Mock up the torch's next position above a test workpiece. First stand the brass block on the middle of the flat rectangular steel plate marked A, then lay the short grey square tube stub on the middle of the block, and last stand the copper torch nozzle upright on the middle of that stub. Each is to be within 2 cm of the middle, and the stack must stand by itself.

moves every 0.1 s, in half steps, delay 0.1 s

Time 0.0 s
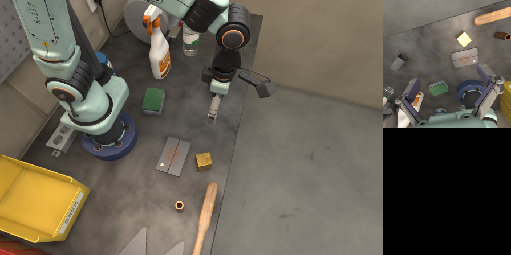C562 R517596323500600500471500404092e456516330

hold
R498506496500504500500
R497518488500512500500
R495530478500524500500
R494540472500534500500
R492546469500542500500
R492550469500546500482
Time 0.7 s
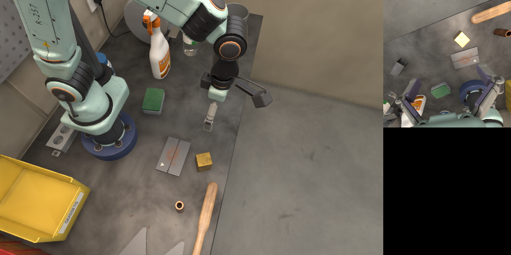C562 R516600320500600500461500408092e458517329

R492554469500548500500
R494554472500548500500
R493556474500548500500
R493556476500548500500
R493556478500548500500
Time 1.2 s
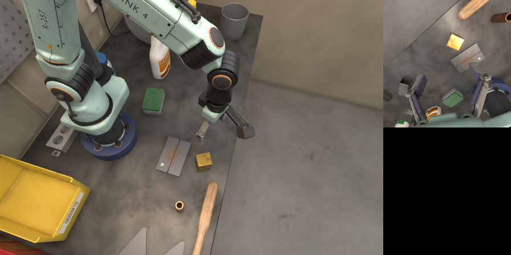C562 R515611314500600500434500425074e463518326

R493556478500548500500
R495558480500548500500
R495558482500550500500
R495558484498550500500
R495560486498548500500
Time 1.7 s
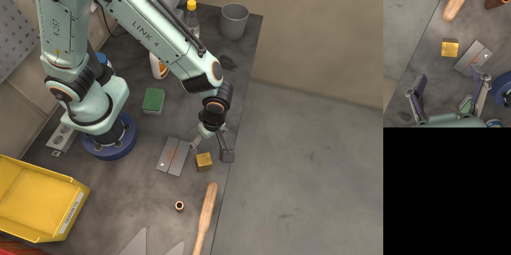C562 R514622310500600500413500451074e470522323

R497556488500544500500
R497552488500536500500
R498538492500524498500
hold
R500510498500506500500
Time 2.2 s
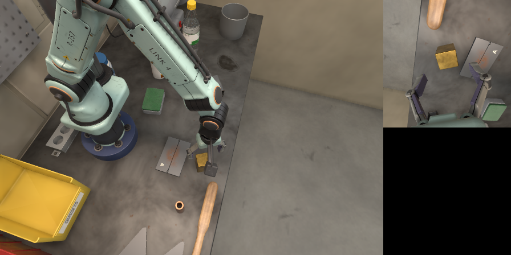C562 R513633308500600500402500478074e477527319

hold
hold
hold
R500518500
R500538500
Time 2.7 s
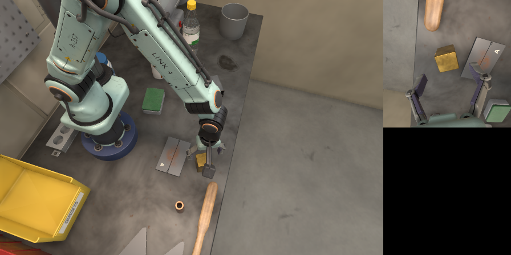C562 R513634307500600500402500480074e478527319

R500564498
R500578498
R500574498
R500558500
R500536500
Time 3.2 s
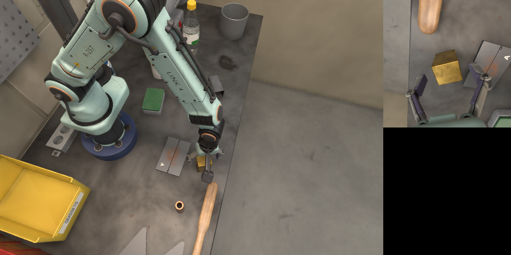C562 R513645307499600500402500480074e485534316

hold
hold
R500502500500500498460
R500500500500500500460
R500500500500500500460
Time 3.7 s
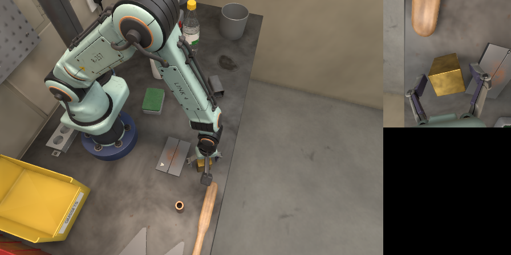C562 R513650307500600500402500480074e488537315

R500500500500500500460
R500500500500500500471
hold
R500498500
R500482500
R500462500
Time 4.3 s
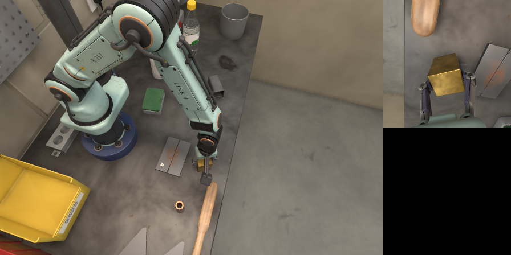C562 R513650307500600500402500480044e488537315

R502444500
R500436500
R500446500
R500464500
hold
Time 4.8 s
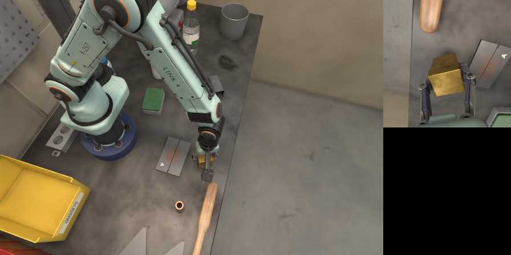C562 R513641307500600500402500480044e483531317

hold
hold
hold
R488490503500508500500
R473486508500518500500
R455484513500530500500
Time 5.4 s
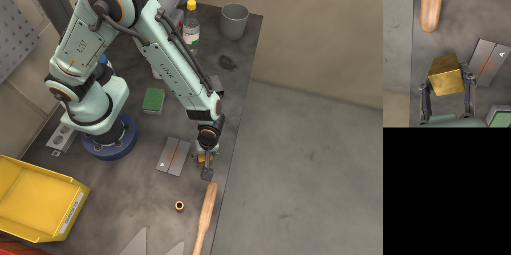C562 R512639307500600500402500482044e481530318

R443488519500538500500
R435494520500544500500
R431498522500546500500
R431504522500548500500
R433510522500546500500
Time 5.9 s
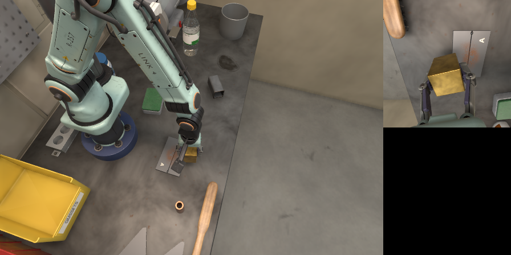C562 R501639311500600500400500509044e476526319

R439520521500538502500
R447528517500528504500
R465530512500518504500
R480530507
R492524502500504500500
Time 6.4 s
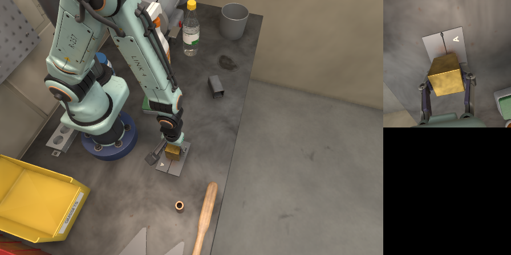C562 R490644315499600500405499530044e477527319

R498518500500500498500
R500510500
hold
hold
hold
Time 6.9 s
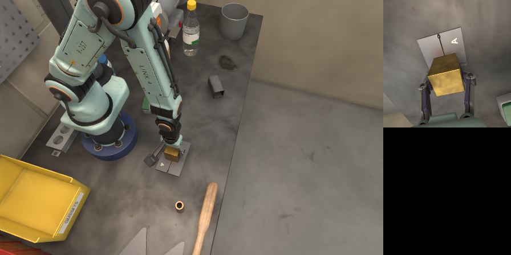C562 R490648315500600500405500531044e481530317

hold
R500502500500500500530
hold
hold
hold
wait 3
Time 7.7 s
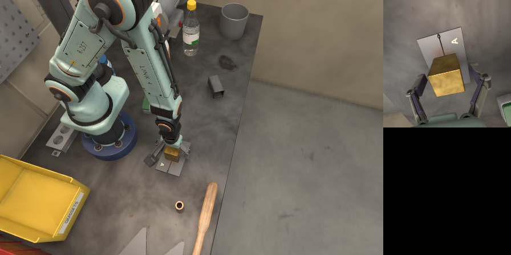C562 R490648315500600500405500531074e481530317

hold
R500484500500500502500
R502464502
R507434514
R518416531500498500500
R534422564500494498500
